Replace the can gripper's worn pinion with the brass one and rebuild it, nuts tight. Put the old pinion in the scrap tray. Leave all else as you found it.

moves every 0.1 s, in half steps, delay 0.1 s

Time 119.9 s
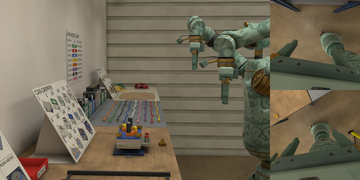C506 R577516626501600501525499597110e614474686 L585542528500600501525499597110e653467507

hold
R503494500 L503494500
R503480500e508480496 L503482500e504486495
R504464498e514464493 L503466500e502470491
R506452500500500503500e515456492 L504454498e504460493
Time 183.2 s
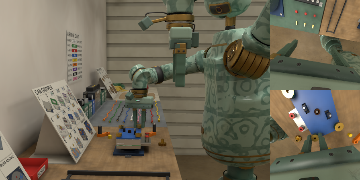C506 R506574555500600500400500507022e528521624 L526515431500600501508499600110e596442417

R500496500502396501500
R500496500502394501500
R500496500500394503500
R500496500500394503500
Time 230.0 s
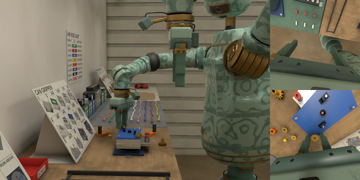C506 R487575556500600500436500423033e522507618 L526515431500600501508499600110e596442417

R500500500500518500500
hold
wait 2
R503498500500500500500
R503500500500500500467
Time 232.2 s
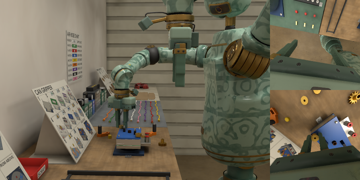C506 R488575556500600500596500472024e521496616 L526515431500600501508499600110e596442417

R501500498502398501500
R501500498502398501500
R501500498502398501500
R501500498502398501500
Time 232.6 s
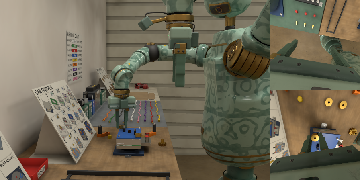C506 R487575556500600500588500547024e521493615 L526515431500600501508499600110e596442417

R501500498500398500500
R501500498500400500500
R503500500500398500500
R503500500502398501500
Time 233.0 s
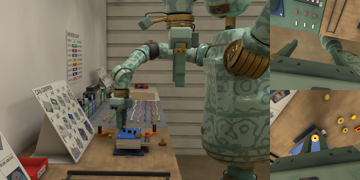C506 R487575556500600500529500596024e521491614 L526515431500600501508499600110e596442417

R503500500502400501500
R503500500502406501515
R502500501500442500508
R502500501500480500500
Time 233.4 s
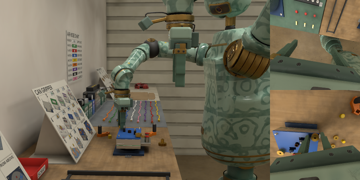C506 R487575556500600499467500594032e521489613 L526515430500600501508499600110e596442417

hold
R500498500500508500500
R500498500500546500500
R500498500500586500500
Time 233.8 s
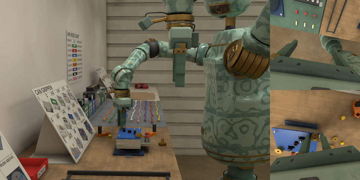C506 R487575556500600500480500598032e521489613 L526515430500600501508499600110e596442417

R502500501500602500500
R502500501498606499500
R502500501498606499500
R500498500500606500500
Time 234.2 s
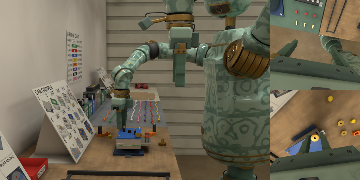C506 R487575556500600500556500583032e521492614 L526515431500600501508499600110e596442417

R500500500500606500500
R503500500497606500500
R503498500497606500500
R503500500500606500500
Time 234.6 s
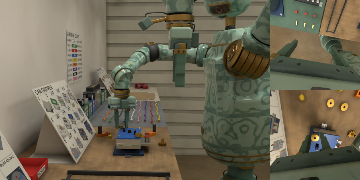C506 R488575556500600500599500516032e521494616 L526515431500600501508499600110e596442417

R500500500500606500500
R501500498498606499500
R500500500498606499500
R502498501500606500500
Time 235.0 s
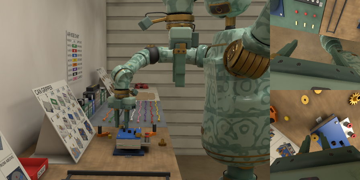C506 R488575556500600500580499440032e521498616 L526515431500600501508499600110e596442417

R501498498500606500500
R501500498500606500500
R500500500500606500500
R500500500500606500500
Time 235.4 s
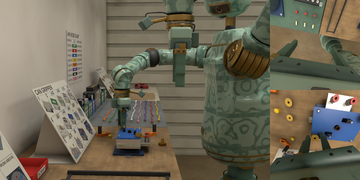C506 R488575556500600500511500401032e521501617 L526515430500600501508499600110e596442417

R500500500500606500500
R500500500500606500500
R500498500499606502500
R500500500499606502500
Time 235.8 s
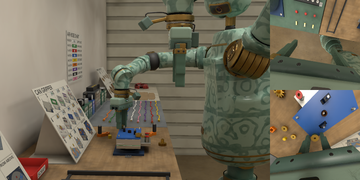C506 R487575556500600500436500423032e522506618 L526515430500600501508499600110e596442417

R502500501498606499500
R500500500498606499500
R500500500500606500500
R500500500500606500500
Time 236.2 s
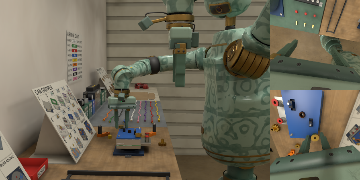C506 R487575556500600500400500494032e523511619 L526515431500600501508499600110e596442417

R501500498498606499500
R502500501498598499500
R502498501500560500500
R500498500500520500500
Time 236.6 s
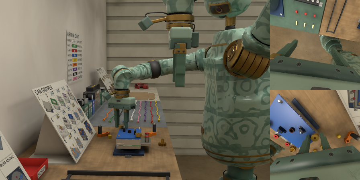C506 R487575556500600500418500557032e524516619 L526515431500600501508499600110e596442417

hold
R501500498500500500468
hold
R502500501
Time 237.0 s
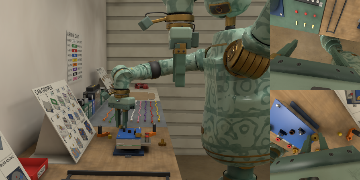C506 R487574556500600500419500558024e524516618 L526515430500600501508499600110e596442417

hold
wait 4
R502500501500454500500
R502500501502410501500
R502500501502394501500
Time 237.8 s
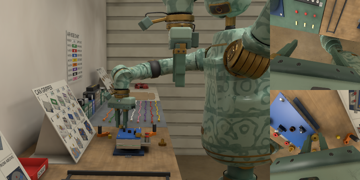C506 R487574556500600500404500528024e523514619 L526515430500600501508499600110e596442417

R502500501502392501500
R502500501502394501500
R502500501502394501500
R502500501502394501500
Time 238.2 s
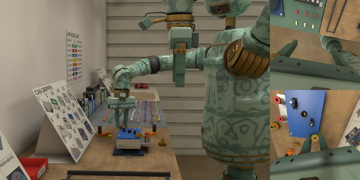C506 R487574556501600500414500450024e522508618 L526515431500600501508499600110e596442417

R502500501502394501500
R502500501500394503500
R502500501500394503500
R502500501502394501500
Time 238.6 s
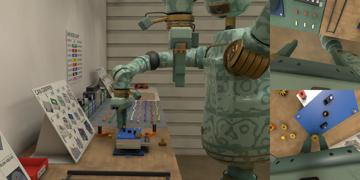C506 R488574556500600500477500403024e522503618 L526515430500600501508499600110e596442417

R503500500502394501500
R501500498502394501500
R501500498502394501500
R502500501502394501500
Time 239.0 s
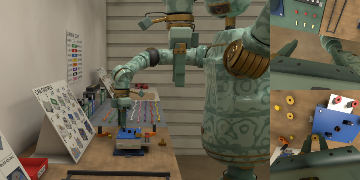C506 R488574556500600500555500416024e521499617 L526515431500600501508499600110e595442417

R502500501502394501500
R502500501502394501500
R501500498502394501500
R501500498502394501500
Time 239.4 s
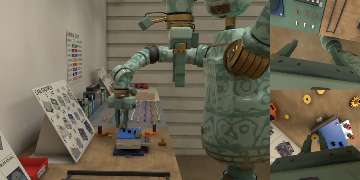C506 R488574556500600499598500482024e521495616 L526515431500600501508499600110e596442417

R500500500502394501500
R502500501502394501500
R502500501502392501500
R500500500502394501500
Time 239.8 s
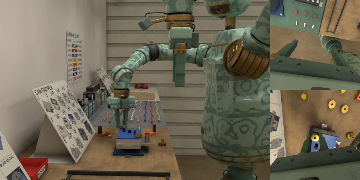C506 R487574556501600500581500559024e521492615 L526515430500600501508499600110e596442417

R500500500500394503500
R500500500500394503500
R500500500502394501500
R502500501502394501500
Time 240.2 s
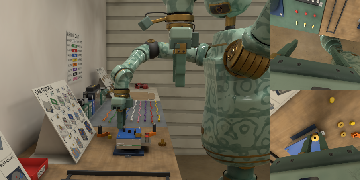C506 R487574556500600500513500599024e521490613 L526515431500600501508499600110e596442417

R502500501502402501515
R502500501502438501508
hold
hold
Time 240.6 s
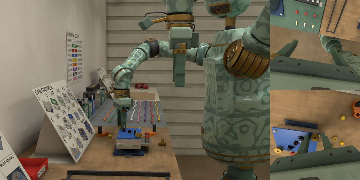C506 R488575556500600500466500594032e521489613 L526515431500600501508499600110e596442417

R498498499500508500500
R500498500500546500500
R502500501500586500500
R502500501498602499500
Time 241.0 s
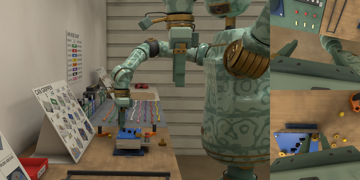C506 R487575556500600500499500600032e521489613 L526515431500600501508499600110e596442417

R500498500498606499500
R500498500500606500500
R502500501499606502500
R503500500497606500500
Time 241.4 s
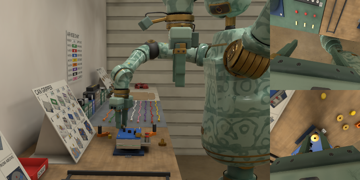C506 R487574556500600500571500570032e521492614 L526515430500600501508499600110e596442417

R503500500498606499500
R501500498500606500500
R500500500500606500500
R503500500498606499500
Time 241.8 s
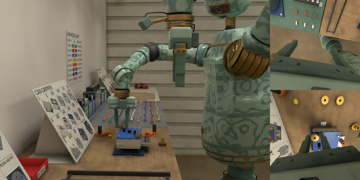C506 R488575556500600500600500496032e521494615 L526515430500600501508499600110e596442417

R502498501500606500500
R500498500500606500500
R501500498499606502500
R501500498499606502500
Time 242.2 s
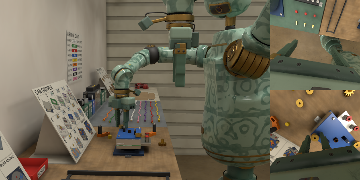C506 R488574556500600500566500425032e521498617 L526515430500600501508499600110e596442417

R500500500498606499500
R500500500498606499500
R501500498500606500500
R501500498500606500500
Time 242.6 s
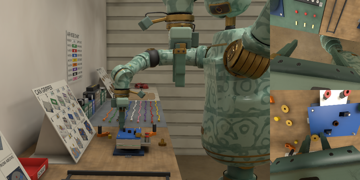C506 R488575556500600500491500400032e521502617 L526515431500600501508499600110e596442417

R500498500500606500500
R500498503500606500500
R500500500500606500500
R500500500498606499500
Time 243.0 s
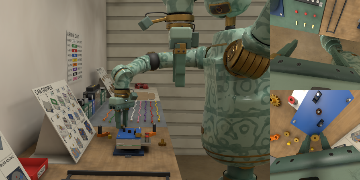C506 R487574556500600500421500438032e522506618 L526515431500600501508499600110e596442417

R500500500498606499500
R500500500500606500500
R500500500500606500500
R502500501500606500500
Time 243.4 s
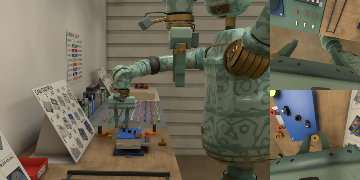C506 R487574556500600500401500514032e523512618 L526515431500600501508499600110e596442417

R502500501500598500500
R500500500500560500500
hold
R501500498500502500500
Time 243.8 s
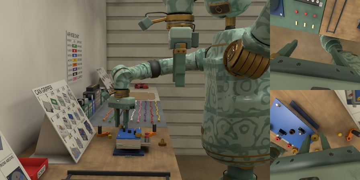C506 R487574556500600500419500558032e523515618 L526515431500600501508499600110e596442417

R503498500500500500468
R502498501
hold
hold
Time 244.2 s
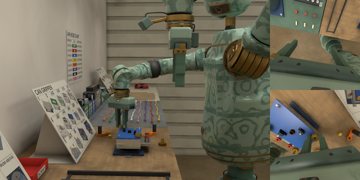C506 R487574556500600500419500558024e523515618 L526515430500600501508499600110e596442417

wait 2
R500498500500454500500
R500498500500410500500
R500498500500396500500
R500498500502394501500
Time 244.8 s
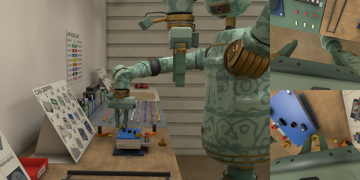C506 R487574556500600500400500508024e523511618 L526515431500600501508499600110e596442417

R500498500502392501500
R500498500502394501500
R502498501502394501500
R502498501502394501500
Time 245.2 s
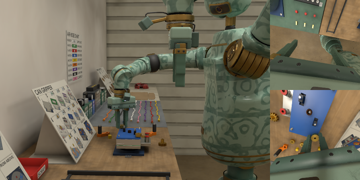C506 R488574556500600500426500433024e522506618 L526515431500600501508499600110e596442417

R502498501502394501500
R500498500502394501500
R501498498502394501500
R501498498502394501500
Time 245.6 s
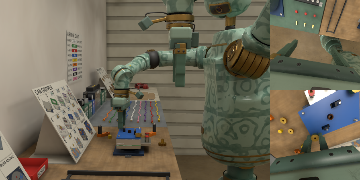C506 R488574556500600500497500400024e521501617 L526515431500600501508499600110e596442417

R502498501502394501500
R502498501502392501500
R502498501502394501500
R500498500502394501500
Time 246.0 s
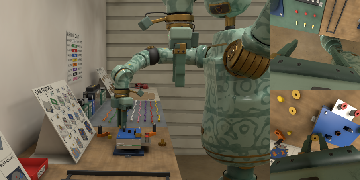C506 R488574556500600500571500429024e521497617 L526515431500600501508499600110e596442417

R500498500502394501500
R500498500502394501500
R502498501502394501500
R502498501500394503500
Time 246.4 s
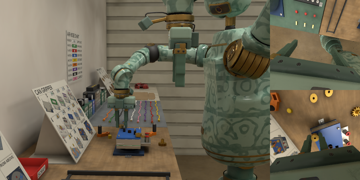C506 R487574556501600500600499502024e521494615 L526515431500600501508499600110e596442417

R502498501500394503500
R500498500502394501500
R500498500502394501500
R500498500502394501500
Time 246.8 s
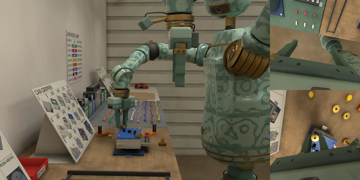C506 R487574556500600500567500574024e521491614 L526515431500600501508499600110e596442417

R500498500502394501500
R500498500502394501500
R500498500502394501500
R500498500502402501515
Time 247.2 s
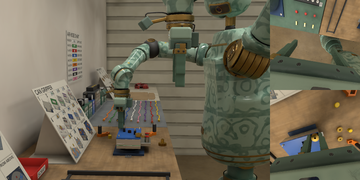C506 R487574556500600500493500600024e521489613 L526515431500600501508499600110e596442417

R500498500502438501508
hold
R502500501
R502500501500508500500
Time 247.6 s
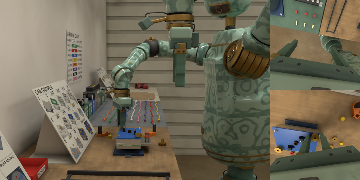C506 R487574556500600500466500594032e521488613 L526515431500600501508499600110e596442417

R502500501500546500500
R500498500500586500500
R500498500500602500500
R502500501497604500500
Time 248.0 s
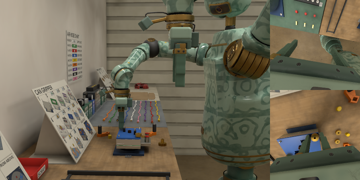C506 R487574556500600501519499598032e521489613 L526515431500600501508499600110e596442417

R502500501497606500500
R502500501498608499500
R501498498500606500500
R503500500500606500500
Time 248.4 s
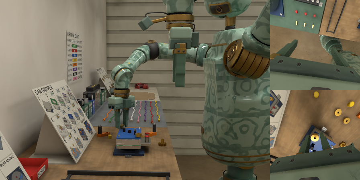C506 R487574556500600500584500554032e521492614 L526515431500600501508499600110e596442417

R503500500498606499500
R500500500497606500500
R500500500500606500500
R503500500500606500500
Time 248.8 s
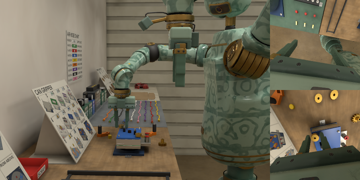C506 R488574556500600500597500476032e521495616 L526515431500600501508499600110e596442417

R501498498500606500500
R500498500500606500500
R502500501500606500500
R500500500499606502500
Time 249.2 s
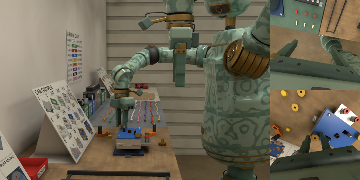C506 R488574556500600500549500413032e521498617 L526515431500600501508499600110e596442417

R501500498497606500500
R501500498498606499500
R500500500500606500500
R500498500500606500500
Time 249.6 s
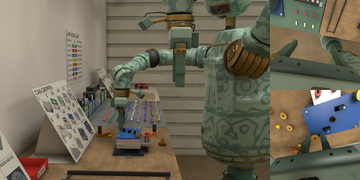C506 R487574556500600500471500404032e522502618 L526515431500600501508499600110e596442417

R502500501498604499500
R500500500500606500500
R500500500500606500500
R500498500500606500500
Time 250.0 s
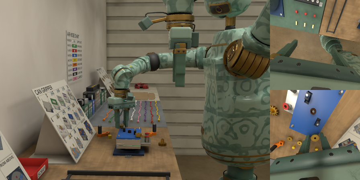C506 R487574556500600500411500455032e522507618 L526515431500600501508499600110e596442417

R500500500498606499500
R500500500498606499500
R500500500500606500500
R502500501500598500500
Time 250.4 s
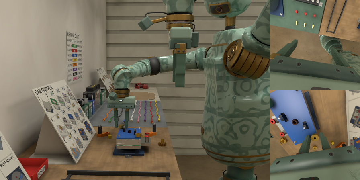C506 R487574556500600500406500534032e523512618 L526515431500600501508499600110e596442417

R503498500500560500500
R500498500500520500500
hold
R500500500500500500468
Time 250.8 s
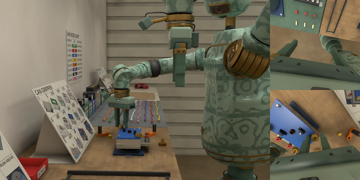C506 R487574556500600500418500558032e523514618 L526515431500600501508499600110e596442417

hold
hold
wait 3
R500500500500454500500
R500500500500410500500
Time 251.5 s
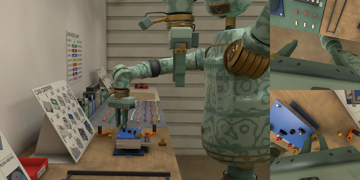C506 R487574556500600500416500554024e523513618 L526515431500600501508499600110e596442417

R500500500500394500500
R500500500502394501500
R500500500502394501500
R500500500502394501500
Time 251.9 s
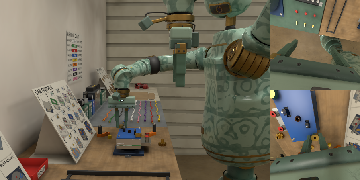C506 R487574556500600500403500477024e522508618 L526515431500600501508499600110e596442417

R500500500502394501500
R500500500502394501500
R500500500502394501500
R500500500502394501500
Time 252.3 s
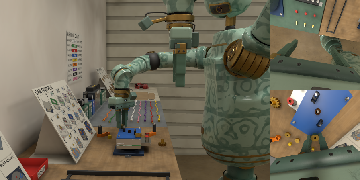C506 R488574556500600500449500414024e522503618 L526515431500600501508499600110e596442417

R500500500500394500500
R500500500500394500500
R500500500502394501500
R500500500502394501500
